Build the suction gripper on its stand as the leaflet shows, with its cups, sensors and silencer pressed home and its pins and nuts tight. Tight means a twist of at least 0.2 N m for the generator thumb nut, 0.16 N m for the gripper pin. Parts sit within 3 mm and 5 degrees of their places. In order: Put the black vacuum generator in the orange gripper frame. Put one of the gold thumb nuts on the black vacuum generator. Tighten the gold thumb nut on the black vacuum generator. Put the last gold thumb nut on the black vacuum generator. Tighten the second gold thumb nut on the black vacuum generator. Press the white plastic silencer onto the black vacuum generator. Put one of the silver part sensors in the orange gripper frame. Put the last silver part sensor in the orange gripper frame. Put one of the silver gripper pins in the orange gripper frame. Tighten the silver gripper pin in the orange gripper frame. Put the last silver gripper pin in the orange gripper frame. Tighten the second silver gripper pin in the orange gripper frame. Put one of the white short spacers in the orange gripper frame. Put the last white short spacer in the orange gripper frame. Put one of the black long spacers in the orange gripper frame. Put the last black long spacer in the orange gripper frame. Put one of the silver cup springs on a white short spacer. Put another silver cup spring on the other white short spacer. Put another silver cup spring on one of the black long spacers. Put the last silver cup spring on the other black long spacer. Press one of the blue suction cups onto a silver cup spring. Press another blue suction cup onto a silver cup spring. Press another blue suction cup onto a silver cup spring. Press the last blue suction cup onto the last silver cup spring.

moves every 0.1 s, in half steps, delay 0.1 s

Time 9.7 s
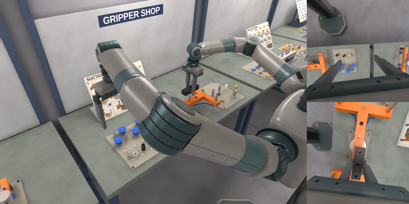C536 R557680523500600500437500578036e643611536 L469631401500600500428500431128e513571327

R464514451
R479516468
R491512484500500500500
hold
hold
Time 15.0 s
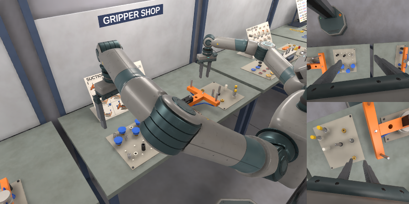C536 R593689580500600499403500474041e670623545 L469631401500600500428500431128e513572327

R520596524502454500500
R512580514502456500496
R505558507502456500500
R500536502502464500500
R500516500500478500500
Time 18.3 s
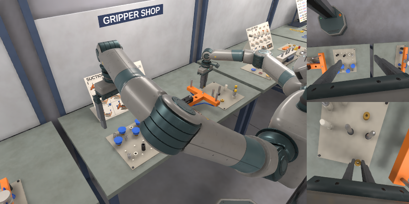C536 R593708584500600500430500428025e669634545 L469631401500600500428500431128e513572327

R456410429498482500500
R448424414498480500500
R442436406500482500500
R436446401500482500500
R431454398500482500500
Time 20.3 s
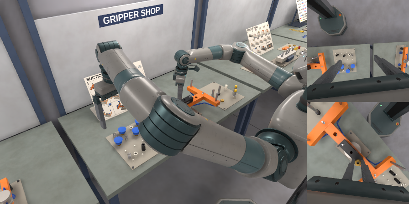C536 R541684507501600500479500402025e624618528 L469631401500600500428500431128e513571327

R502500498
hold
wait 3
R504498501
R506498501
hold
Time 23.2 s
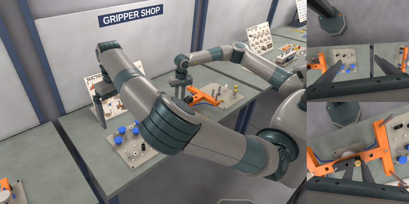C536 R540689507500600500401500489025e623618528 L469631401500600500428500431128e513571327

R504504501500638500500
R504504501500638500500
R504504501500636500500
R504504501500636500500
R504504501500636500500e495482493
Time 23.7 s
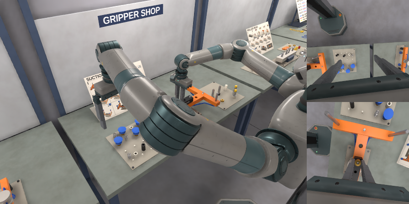C536 R540689507500600500449500586025e623613527 L469631401500600500428500431128e513572328

R504504501500636500500e494480491
R506504501500636500500e494480491
R506504501500636500500e494482491
R506504501500636500500e494482491
R506504499500638500500e492480488
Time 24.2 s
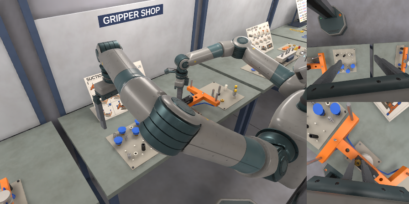C536 R540689507499600500539500592025e623609526 L469631401500600500428500431128e513571327

R506504499500638500500e492480488
R504504501498636498500e490478486
R504502501498636498500e488478486
R504502501500636498500e489478484
R504502501500636500500e491476482
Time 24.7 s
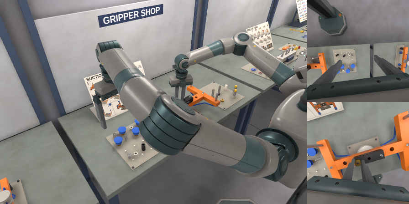C536 R540689507500600500599500512025e623603523 L469631401500600500428500431128e513571327

R504502501500636500500
R504502499500630500500
R504502501500590500500
R504502501500546500500
hold
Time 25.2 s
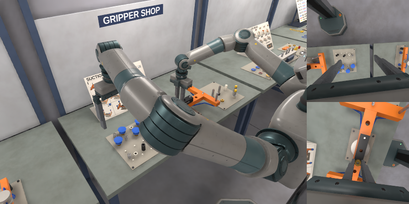C536 R540689507500600500567500426025e622597520 L469631401500600500428500431128e513571328

hold
hold
R504502501500454498515
R504502501500408498510
R502502500500376500500
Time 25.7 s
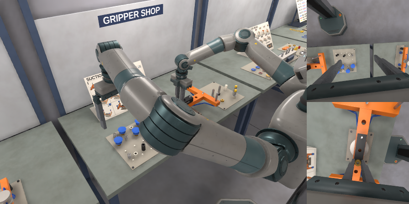C536 R541690507500600500567500426035e622597520 L469631401500600500428500431128e513571327

R504500501500368502500
R504498499500366502500
R504498499500366500500
R502498500500366500500
R502500500500366500500e498526510
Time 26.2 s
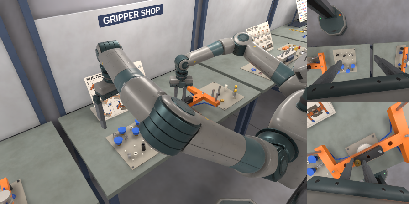C536 R541690507500600500597500526035e623606524 L469631401500600500428500431128e513571327

R502498500500366502500e499522508
R502498498500366502500
R504498499500366500500
R504496501500366500500
R502498500500366500500
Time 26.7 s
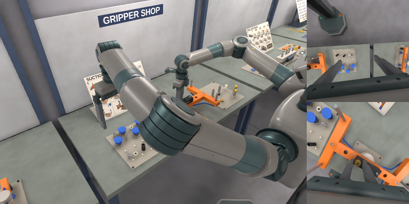C536 R541690507500600500537500593035e623610526 L469631401500600500428500431128e513571327

R502498500500366500500
R504500501500366500500
R504500501500366500500e497520504
R504498501500366502500e497516504
R504498501500366500500
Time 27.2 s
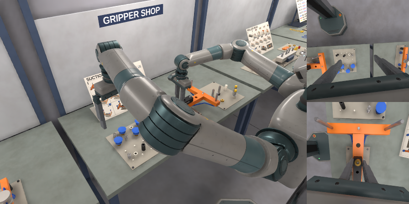C536 R541690507500600500438500579035e623615528 L469631401500600500428500431128e513571327

R504498499500366500500
R502498498500366500500
R502498500500366500500
R502498498500366500500
R502498498500366500500
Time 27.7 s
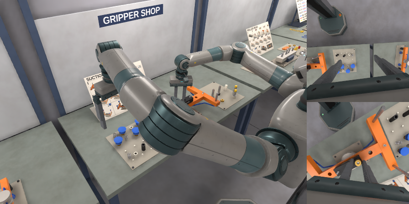C536 R541690507500600500401500487035e623619529 L469631401500600500428500431128e513571327

R502496498500372500500e492510497
R502498500500410500500
hold
hold
R504498499500498500465
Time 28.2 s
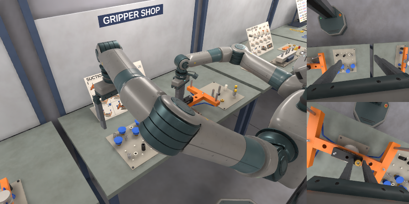C536 R540690507500600500440500420035e623621529 L469631401500600500428500431128e513571327

hold
hold
hold
R504498501500508500500
R502498500500546500500
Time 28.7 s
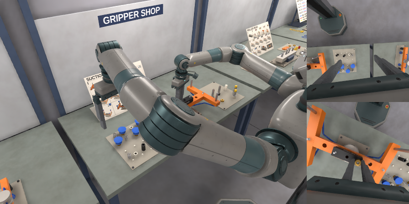C536 R540690507500600500440500420025e623621529 L469631401500600500428500431128e513571327

R502498500500590500500
R504498501500622500500
R504498501500632500500
R504498501500634500500e497484495
R504498501500634500500e497482495
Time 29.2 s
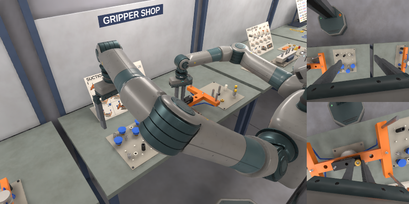C536 R540690507500600500400500492025e623619528 L469631401500600500428500431128e513571327

R504498501500634500500e495482493
R504498501500636500500
R502498500500636500500
R502498500500636500500
R502498500500634500500
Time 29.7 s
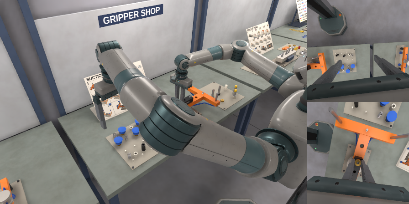C536 R541690507500600500443500582025e623615527 L469631401500600500428500431128e513571327

R504498501500634500500e495480493
R502498500500634500500e495478491
R502498500500636500500e494478491
R502498502500636500500e494480489
R502498502500636500500
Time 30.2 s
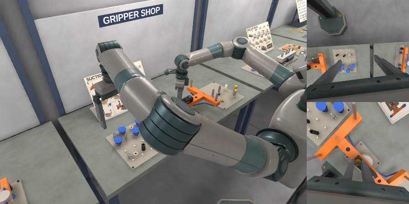C536 R541690507500600500542500591025e623609526 L469631401500600500428500431128e513571327

R502498502500634500500
R502498502502634500500
R502498502502634500500
R502498502502636500500
R502498502502636500500
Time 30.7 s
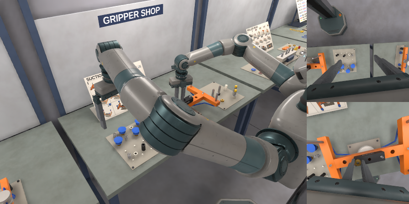C536 R540690507500600500598500520025e623606524 L469631401500600500428500431128e513571327

R502498502502636500500e489470480
R502498500500634500500e487468479
R502498500500628500500
R502498500500588500500
R502498500500544500500
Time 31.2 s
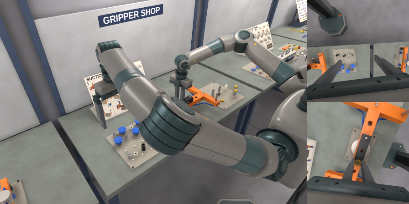C536 R540690507500600500565500424025e621598520 L469631401500600500428500431128e513571327

hold
hold
hold
R504498501500454500514
R504498501500408500510
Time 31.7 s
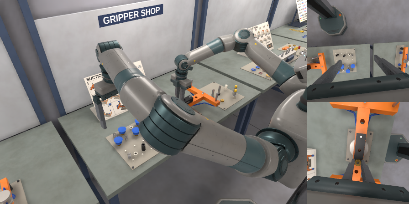C536 R540690507500600500561500421025e621597520 L469631401500600500428500431128e513571327

R504498501500374500500
R502500500500366500500
R502500498500364500500
R504500499500366500500
R504498501500366500500
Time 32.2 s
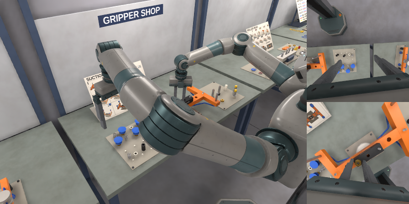C536 R540690507500600500599500514035e622605524 L469631401500600500428500431128e513571327

R504498501500366502500e501524508
R504498501500364502500
R502498498500364502500
R502498498500366500500
R504498499500366500500
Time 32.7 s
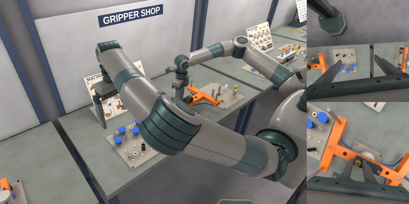C536 R540690507500600500537500593035e623610526 L469631401500600500428500431128e513571327

R504498501500366500500
R502498500500366500500
R502498500500366500500e495520503
R502498500500364500500e496518501
R502498500500364502500e498516502
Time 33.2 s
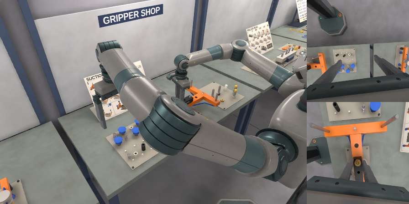C536 R540690507500600500448500585035e623614527 L469631401500600500428500431128e513571327

R504500499500366500500
R504498499500366500500
R502498498500366500500
R502498500500364500500
R502498500500364500500
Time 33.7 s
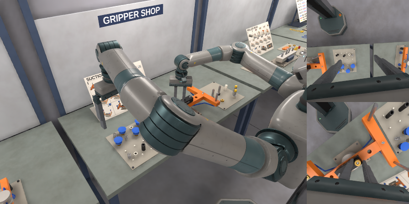C536 R540690507500600500400500498035e623618528 L469631401500600500428500431128e513572327

R504498501500366500500e496514501
R504498501500374500500e496510499
R504498501500412500500
R504500499500454500500
hold
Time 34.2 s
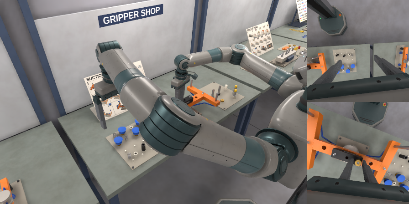C536 R540690507500600500440500420035e623621529 L469631401500600500428500431128e513572327

R502498498500498500465
hold
R504498501
hold
R504498501500508500500
R504498501500546500500
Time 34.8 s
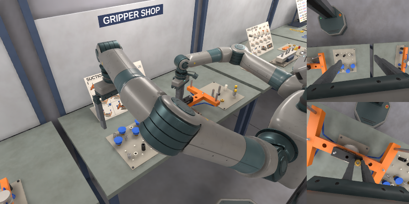C536 R540690507500600500441500419025e623621529 L469631401500600500428500431128e513572327

R504498501500590500500
R504498501500620500500
R506498501500632500500
R504498501500634500500e499484496
R504498501500636500500
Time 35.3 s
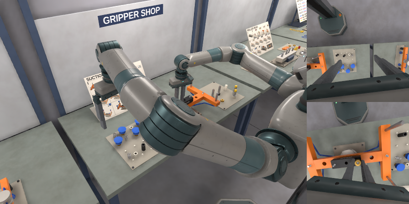C536 R540690507500600500402500481025e623619528 L469631401500600500428500431128e513572327

R504498501500634500500
R504498501500634500500
R504498501500634500500
R504498501500636500500
R502498500500636500500e493480493
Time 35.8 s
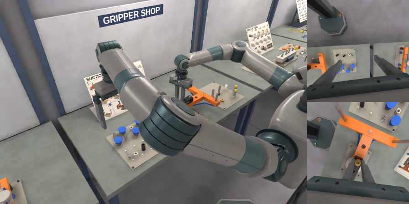C536 R541690507500600499427500568025e623616528 L469631401500600500428500431128e513572327

R502498500500636500500
R502498500500636500500
R502498500500634500500
R502498500500634500500
R502498500500634500500e492478486
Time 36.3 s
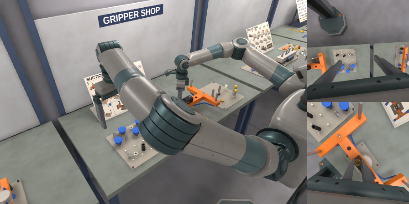C536 R541690507500600500522500598025e623611527 L469631401500600500428500431128e513571327

R504498503500636500500e492474486
R504498503500636500500
R504498503500636500500
R504498501500634500500
R504498503500634498500
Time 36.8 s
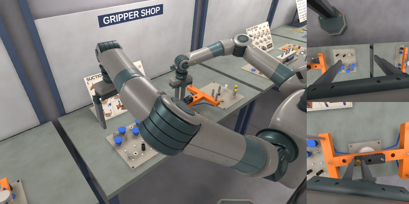C536 R540690507500600500595500530025e623606525 L469631401500600500428500431128e513571327

R504498503500634498500
R504498503500636498500
R504498503502628498500e488470477
R504498503502590498500
hold
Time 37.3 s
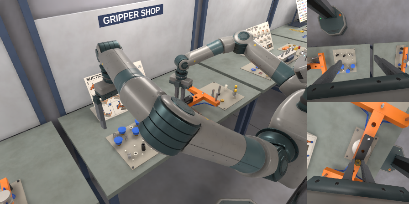C536 R540690507500600500575500434025e622600521 L469631401500600500428500431128e513571327

hold
hold
hold
R504498501500454500514
R504498503500408500510
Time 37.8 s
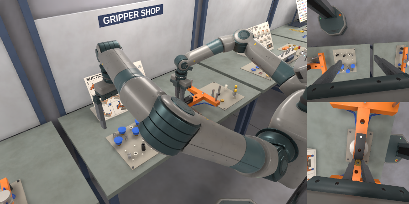C536 R540690507500600500560500420025e621598520 L469631401500600500428500431128e513571327

R504498501500374500500
R504498501500366500500
R505498497500364500500
R502498498500366502500
R504500499500366502500e500528510
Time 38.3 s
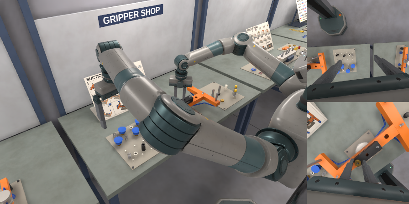C536 R541690507500600500600500494035e622604523 L469631401500600500428500431128e513571327

R504500501500366500500
R504498501500364500500
R502498500500364500500
R502498500500366500500
R502498500500366500500
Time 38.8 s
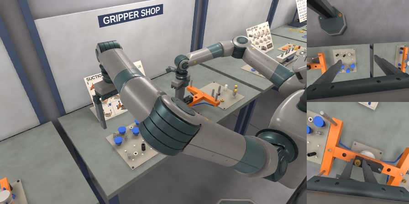C536 R541690507500600500556500583035e623610526 L469631401500600500428500431128e513571327

R502498498500366500500e497522506
R502498498500366500500e497520504
R504500499500366500500e497520504
R504500501500364500500e497522504
R502498500498364500500e497522504
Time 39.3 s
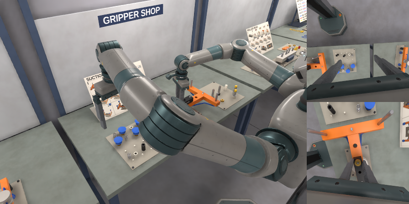C536 R541690507500600500448500585035e623615528 L469631401500600500428500431128e513571327

R502498500498366500500e496522501
R502498500500366500500e496520501
R502498500500366500500e496518501
R504498499500364500500e496518501
R504500499500364500500e496518501
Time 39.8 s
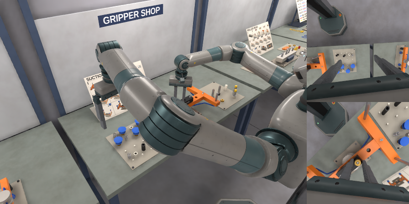C536 R540690507500600500400500508035e623618528 L469631401500600500428500431128e513571327

R504500501500364500500
R502498500500374500500
R504498499500412500500
R504498499500456500500
hold
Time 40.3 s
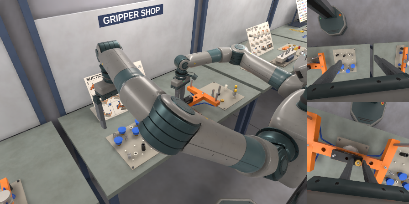C536 R541690507500600500436500423035e623621529 L469631401500600500428500431128e513571327

R502498500500498500465
hold
hold
hold
R504498501500508500500
